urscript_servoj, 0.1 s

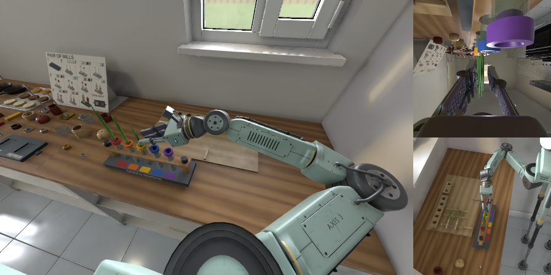R joints 56 90 -79 136 133 -33 144, 505 297 165, -17 93 -34, -98 -18 0, 20. Torso joints 618. Base. Camera 235 21 500, 68 18 -71, 25 -97 0
servoj([0.9711, 1.5733, -1.3715, 2.3779, 2.3167, -0.5801, 2.5088])
rq_move(213)
set_torso([0.618])
set_base([0.000, 0.000, 0.0000])

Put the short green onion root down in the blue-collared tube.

servoj([0.9646, 1.4903, -1.3302, 2.2893, 2.3378, -0.7474, 2.3619])
